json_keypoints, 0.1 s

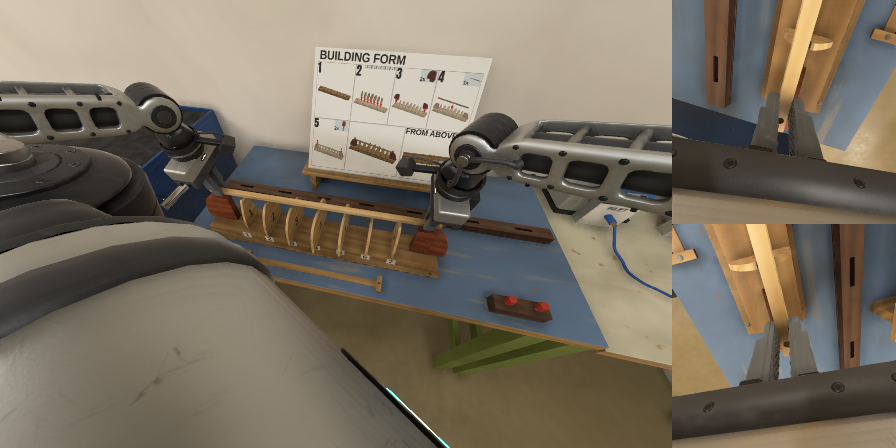R 454 97 135, 17 9 -98, 86 48 19, 11. L 216 530 133, 17 9 -98, -86 -47 -19, 11. Base. Head 41 52. Camera 97 50 504, 47 41 -78, 66 -75 0
{"right": {"points": [434.1, 87.1, 252.8, 440.7, 89.9, 132.0, 467.2, 104.6, 137.7]}, "left": {"points": [196.3, 519.3, 250.5, 203.0, 522.9, 129.8, 229.6, 537.5, 135.6]}, "base": [0.0, 0.0, 0.000], "head": [0.719, 0.899]}

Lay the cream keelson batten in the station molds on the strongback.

{"right": {"points": [432.9, 87.1, 251.4, 443.9, 92.8, 131.6, 461.1, 102.5, 135.3]}, "left": {"points": [195.5, 518.7, 249.3, 207.5, 524.9, 129.6, 224.7, 534.4, 133.5]}, "base": [0.1, 0.0, 0.000]}
